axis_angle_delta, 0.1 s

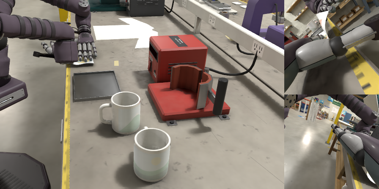R 244 312 873, -52 9 -85, -59 68 43, 32, tips 61 118 82, 27 160 110, 4 170 117, -18 161 111, -42 136 96. L 245 501 824, 25 -24 -94, -65 68 -35, 114, tips 139 3 33, 27 -160 109, 4 -172 115, -18 -161 112, -41 -136 96. Camera 1119 -381 1366, -45 74 -50, 84 54 3

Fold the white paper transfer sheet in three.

right position: 0.4 0.3 -0.2; rotation: 0.87 -0.50 0.01 0.4; thumb: 0.0 0.0 0.0; index: 0.0 0.0 0.0; middle: 0.0 0.0 0.0; ring: 0.0 0.0 0.0; little: 0.0 0.0 0.1
left position: -0.1 0.0 -0.2; rotation: 0.53 0.85 -0.06 1.1; thumb: 0.0 0.0 0.0; index: 0.0 0.0 0.0; middle: 0.0 0.1 0.2; ring: 0.0 0.0 0.0; little: 0.0 -0.1 -0.1
